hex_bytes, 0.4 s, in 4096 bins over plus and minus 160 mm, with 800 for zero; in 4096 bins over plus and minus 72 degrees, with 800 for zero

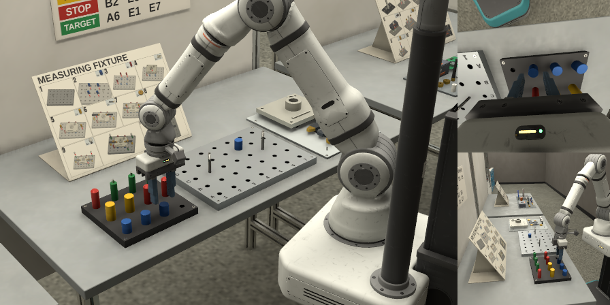R -165 873 1378, 0 100 0, -75 0 -66, 39. Camera 949, 0 48 88, 100 0 0

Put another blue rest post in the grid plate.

8147F6929800800800A5E
